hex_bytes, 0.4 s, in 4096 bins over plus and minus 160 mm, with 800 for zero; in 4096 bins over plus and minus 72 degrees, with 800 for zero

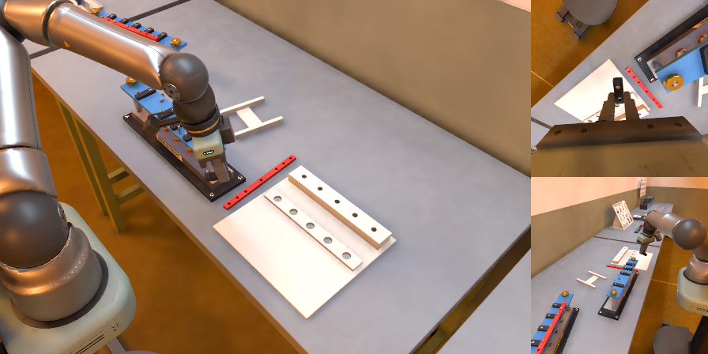R -87 643 637, 20 98 3, -16 0 99, 16. Camera 782, 0 72 70, 100 1 0

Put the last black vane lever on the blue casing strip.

97DC3F6477C78046F1FFF
